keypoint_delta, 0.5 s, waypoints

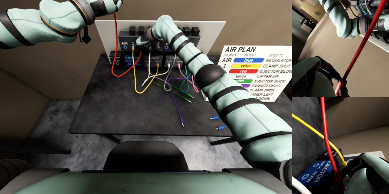R -29 349 553, -7 87 48, -100 -8 1, 3, tips 16 28 90, 16 48 92, 6 38 53. L -117 105 473, 7 -8 99, -99 10 8, 3, tips 15 -27 90, 15 -48 91, 6 -38 53. Base. Head 0 52. Camera 522, 0 85 53, 100 0 0

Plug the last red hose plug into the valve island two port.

R501501507497497507506498507t501517491i503484489m500500500 L500501502505499499496500500t501492496i501507496m500500500
